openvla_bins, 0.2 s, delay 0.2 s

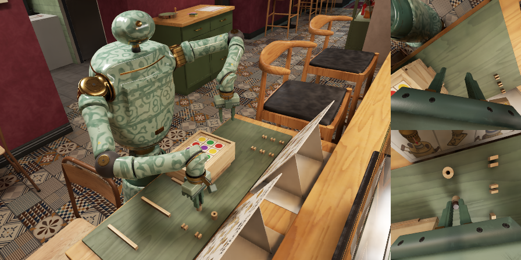R 12 267 992, 7 84 54, -62 47 -63, 15. L 153 -56 1310, 7 83 55, 99 -12 6, 46. Base. Camera 813, -7 -83 -55

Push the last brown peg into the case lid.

123 105 120 128 128 128 0 128 128 128 128 128 128 106 128 128 128
